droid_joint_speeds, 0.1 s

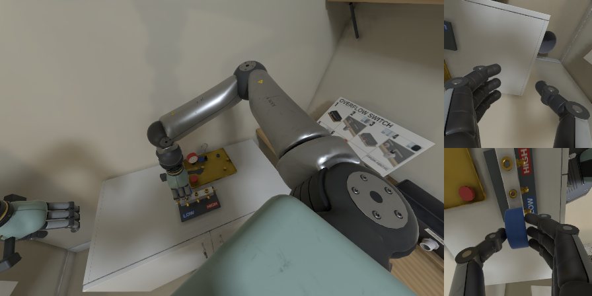R joints 101 29 -114 113 -69 1 17, 461 -124 183, 0 0 -100, -91 41 0, 27, tips 0 -24 145, 23 18 147, 0 21 147, -23 23 148. L joints 119 47 -112 121 -75 7 62, 501 212 318, 19 -4 -98, 19 98 0, 52, tips 0 36 145, 23 -34 147, 0 -34 147, -23 -34 147. Torso joints 831. Base. Head -40 46. Camera 117 -51 759, 53 -45 -72, -64 -77 0

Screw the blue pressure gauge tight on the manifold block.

[0.18, 0.38, 0.20, 0.12, -0.01, 0.41, -0.22, 0.76, 0.000, -0.033, -0.006, 0.000, 0.034, 0.002, 0.000, 0.028, 0.004, 0.000, 0.027, 0.004, 0.00, -0.01, 0.00, 0.01, 0.00, 0.00, 0.01, 0.59, 0.000, 0.000, 0.000, 0.000, 0.000, 0.000, 0.000, 0.000, 0.000, 0.000, 0.000, 0.000, 0.000, 0.000, 0.000, 0.00, 0.00, 0.00]
